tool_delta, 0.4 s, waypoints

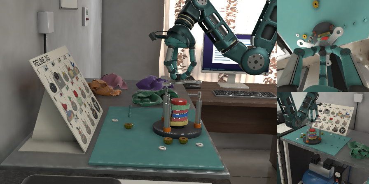R 135 195 1106, -1 100 0, 75 1 67, 17, tips 0 -17 152, 14 8 151, -15 9 151. Base. Camera 400, 1 23 97, 100 -3 0

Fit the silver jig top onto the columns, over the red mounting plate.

R501514498499500501485t500524486i474484481m529482478 B500500500
